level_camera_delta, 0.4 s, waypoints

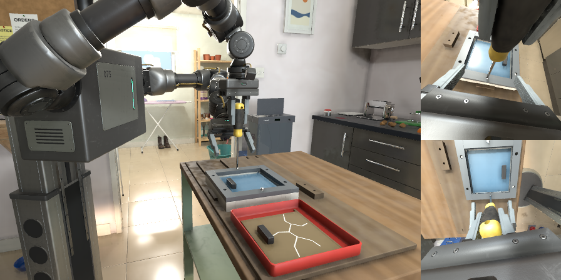R 83 112 726, 0 100 0, -89 0 -45, 32. L 77 209 739, 23 62 -75, -96 0 -29, 110. Base. Camera 1216, 0 23 97, 100 0 0

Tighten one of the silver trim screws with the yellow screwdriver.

R500493500500490500468 L501500500 B500500500
